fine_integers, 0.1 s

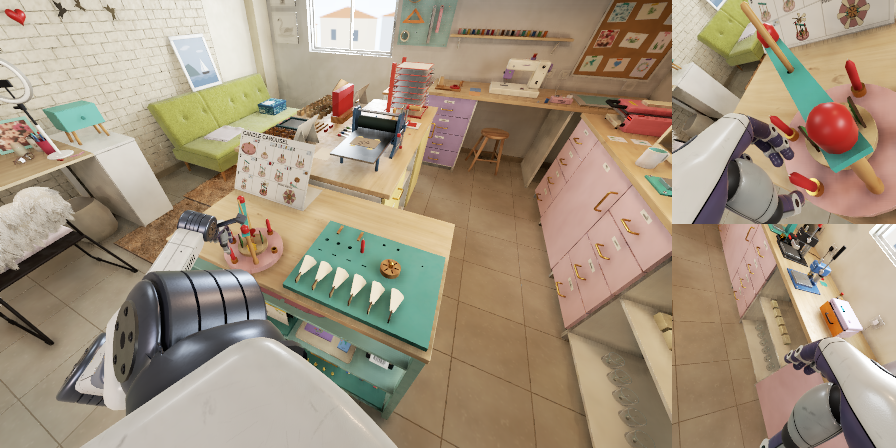R 514 -136 423, 0 0 -100, 96 -29 0, 96, tips 15 -12 123, 21 106 124, 4 106 125, -13 107 122, -28 104 102. L 177 737 111, 4 1 -100, -33 -94 -2, 34, tips 15 -22 124, 24 -71 125, 6 -72 125, -10 -41 65, -22 -40 59. Head 51 42. Camera 103 65 721, 47 58 -67, 77 -63 0
51430,-13646,42261,25263,18646,39,9600,1496,-1195,12309,2111,10564,12424,396,10618,12530,-1254,10668,12163,-2814,10436,10223,17666,73705,11071,-30801,5177,-629,3416,1502,-2219,12449,2388,-7116,12503,621,-7154,12509,-964,-4069,6529,-2153,-3966,5865,8861,7334

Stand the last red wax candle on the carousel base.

51416,-13670,42264,25263,18647,42,9600,1493,-1193,12310,2113,10562,12425,394,10616,12531,-1256,10666,12164,-2815,10434,10224,17882,73212,14729,-30808,5191,-630,3408,1495,-2140,12439,2330,-7189,12502,618,-7160,12505,-966,-4071,6514,-2157,-3872,5941,8852,7334
